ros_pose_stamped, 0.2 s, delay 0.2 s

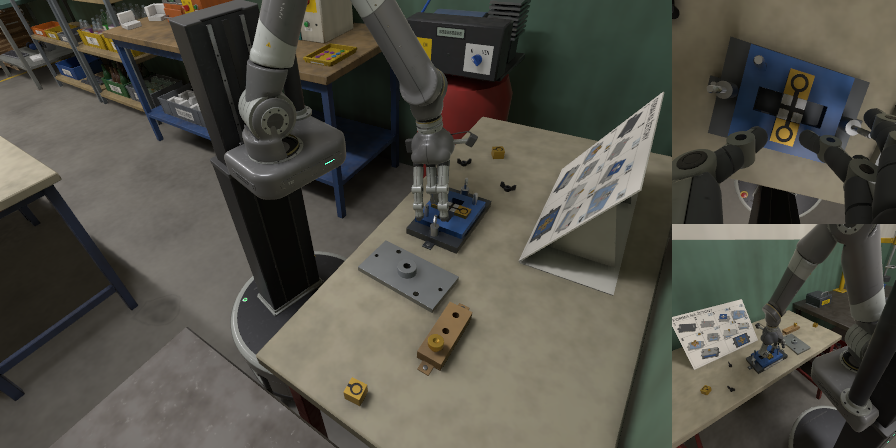R 405 259 80, 21 5 -98, 44 -90 5, 35, tips 0 -31 175, 30 95 175, 0 28 178, -30 95 176. Base. Camera 907 -425 725, -62 43 -66, 64 76 -10
pose: {position: {x: 0.4046, y: 0.2589, z: 0.0796}, orientation: {x: -0.967, y: -0.229, z: -0.108, w: 0.001}}
gripper: {position: 0.0350}
thumb: {thumb_x: 0.0000, thumb_y: -0.0308, thumb_z: 0.1748}
index: {index_x: 0.0303, index_y: 0.0954, index_z: 0.1754}
middle: {middle_x: 0.0000, middle_y: 0.0276, middle_z: 0.1777}
ring: {ring_x: -0.0303, ring_y: 0.0945, ring_z: 0.1761}
base: {forward: 0.0000, left: 0.0000, turn_left: 0.000}

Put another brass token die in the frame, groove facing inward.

pose: {position: {x: 0.3925, y: 0.3337, z: 0.1103}, orientation: {x: -0.957, y: -0.254, z: -0.142, w: 0.014}}
gripper: {position: 0.0403}
thumb: {thumb_x: 0.0000, thumb_y: -0.0329, thumb_z: 0.1755}
index: {index_x: 0.0303, index_y: 0.1195, index_z: 0.1612}
middle: {middle_x: 0.0000, middle_y: 0.0306, middle_z: 0.1777}
ring: {ring_x: -0.0303, ring_y: 0.1185, ring_z: 0.1620}
